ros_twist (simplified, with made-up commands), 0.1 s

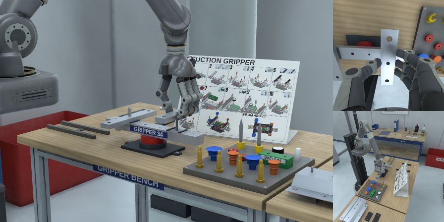R 538 -145 146, 1 -1 -100, 16 -99 2, 34, tips 0 -31 175, 30 27 178, 0 27 178, -30 27 178. Base. Camera -641 -1367 555, 66 71 -24, 73 -68 -1

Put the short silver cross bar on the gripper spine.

twist: {linear: {x: 0.001, y: 0.000, z: -0.047}, angular: {x: 0.00, y: 0.00, z: 0.00}}
gripper: {position: 0.019}
thumb: {thumb_x: 0.000, thumb_y: 0.000, thumb_z: 0.000}
index: {index_x: 0.000, index_y: 0.000, index_z: 0.000}
middle: {middle_x: 0.000, middle_y: 0.000, middle_z: 0.000}
ring: {ring_x: 0.000, ring_y: 0.000, ring_z: 0.000}
cmd_vel: {linear: {x: 0.000, y: 0.000}, angular: {z: 0.00}}
